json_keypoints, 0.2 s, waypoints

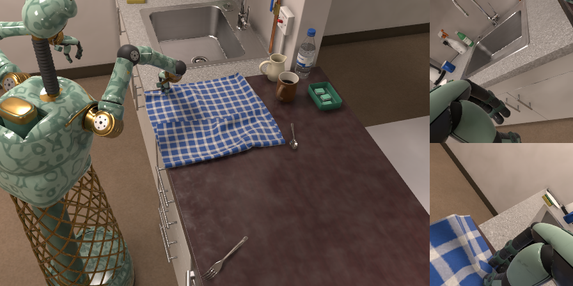R 455 -146 13, 1 2 -100, 56 83 2, 8, tips 13 25 105, 18 45 106, 3 45 106. L 345 192 102, 0 0 -100, -98 17 0, 22, tips 13 -22 105, 18 -57 106, 4 -57 106. Camera -709 -927 1173, 63 30 -72, 47 -88 5
{"right": {"points": [453.9, -148.4, 133.3, 447.4, -157.3, 13.0, 462.7, -134.4, 13.7], "thumb": [12.6, 24.7, 104.9], "index": [17.7, 44.7, 106.2], "middle": [3.2, 44.9, 105.7]}, "left": {"points": [344.7, 192.0, 222.2, 324.2, 195.9, 102.2, 365.8, 188.6, 102.3], "thumb": [12.6, -22.2, 104.8], "index": [17.6, -57.0, 105.8], "middle": [3.8, -57.2, 105.7]}}

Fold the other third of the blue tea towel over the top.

{"right": {"points": [452.4, -149.1, 131.3, 447.7, -155.1, 11.1, 458.8, -138.5, 11.5], "thumb": [12.4, 34.9, 104.2], "index": [17.8, 37.7, 104.2], "middle": [3.2, 37.8, 105.6]}, "left": {"points": [344.3, 192.0, 222.6, 323.3, 195.5, 102.6, 365.7, 188.0, 102.7], "thumb": [12.4, -21.4, 104.6], "index": [17.6, -57.0, 104.8], "middle": [3.8, -56.4, 105.6]}}
